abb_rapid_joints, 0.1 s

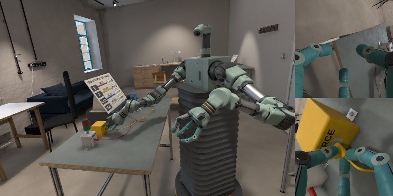R joints 54 -2 -45 53 18 -94 -82, 732 -113 53, 64 -39 -66, -57 34 -75, 11, tips 0 -19 146, 9 6 144, -9 6 144. L joints -11 62 22 129 79 -75 -141, 463 424 189, 78 -14 -61, 61 -10 79, 46, tips 0 31 147, 26 -15 146, -27 -15 146. Torso joints 421. Base. Camera 767 1011 546, -28 -92 -27, -95 31 -9
T_ROB_R: MoveAbsJ [54.3,-2.4,-45.5,53.2,17.7,-93.9,-81.9], vmax, fine, tool0;
T_ROB_R: g_MoveTo 11.4;
T_ROB_R: Set_thumb [0.0,-19.2,146.3];
T_ROB_R: Set_index [9.1,6.4,143.8];
T_ROB_R: Set_middle [-8.6,6.3,144.1];
T_ROB_L: MoveAbsJ [-10.5,62.0,21.5,128.8,79.1,-75.4,-141.3], vmax, fine, tool0;
T_ROB_L: g_MoveTo 45.6;
T_ROB_L: Set_thumb [0.0,31.0,146.7];
T_ROB_L: Set_index [26.5,-15.0,146.5];
T_ROB_L: Set_middle [-26.8,-15.5,146.3];
Set_torso [420.7];
Set_base [0.0,0.0,0.0];

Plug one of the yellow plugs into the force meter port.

T_ROB_R: MoveAbsJ [55.3,-2.2,-46.1,50.7,17.1,-91.5,-82.4], vmax, fine, tool0;
T_ROB_R: g_MoveTo 0.0;
T_ROB_R: Set_thumb [0.0,-19.5,147.1];
T_ROB_R: Set_index [0.1,2.4,139.8];
T_ROB_R: Set_middle [-0.1,1.1,139.7];
T_ROB_L: MoveAbsJ [-10.2,62.1,21.1,128.7,78.9,-75.4,-141.1], vmax, fine, tool0;
T_ROB_L: Set_thumb [0.0,31.4,146.6];
T_ROB_L: Set_index [25.9,-14.6,146.3];
T_ROB_L: Set_middle [-26.8,-15.4,146.4];
Set_base [0.2,-0.1,0.0];
